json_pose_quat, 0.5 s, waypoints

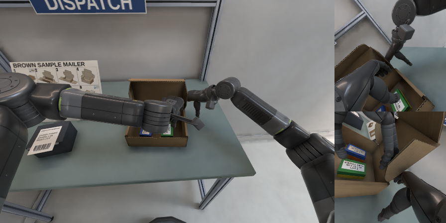R 563 -137 54, 11 14 -98, 61 78 17, 96, tips 15 -12 123, 21 108 123, 4 107 125, -12 107 122, -28 105 102. L 471 -72 112, 29 -12 -95, -88 37 -31, 67, tips 15 -7 125, 21 -89 126, 4 -89 125, -12 -89 122, -27 -91 108. Base. Head -4 40. Camera 103 -7 493, 72 -5 -69, -7 -100 0
{"right": {"position": [0.563, -0.137, 0.054], "rotation": [0.028, 0.324, 0.942, 0.083], "gripper": 0.096, "thumb": [0.015, -0.012, 0.123], "index": [0.021, 0.108, 0.123], "middle": [0.004, 0.107, 0.125], "ring": [-0.012, 0.107, 0.122], "little": [-0.028, 0.105, 0.102]}, "left": {"position": [0.471, -0.072, 0.112], "rotation": [0.088, -0.546, 0.822, -0.132], "gripper": 0.067, "thumb": [0.015, -0.007, 0.125], "index": [0.021, -0.089, 0.126], "middle": [0.004, -0.089, 0.125], "ring": [-0.012, -0.089, 0.122], "little": [-0.027, -0.091, 0.108]}, "base": [0.000, 0.000, 0.000], "head": [-0.067, 0.707]}

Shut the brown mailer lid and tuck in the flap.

{"right": {"position": [0.564, -0.148, 0.065], "rotation": [0.028, 0.326, 0.941, 0.083], "index": [0.021, 0.105, 0.125], "ring": [-0.013, 0.108, 0.121], "little": [-0.028, 0.104, 0.102]}, "left": {"position": [0.459, -0.062, 0.118], "rotation": [0.087, -0.547, 0.823, -0.127], "gripper": 0.089, "thumb": [0.015, 0.006, 0.124], "index": [0.021, -0.100, 0.125], "middle": [0.004, -0.101, 0.125], "ring": [-0.012, -0.101, 0.122], "little": [-0.028, -0.101, 0.104]}}
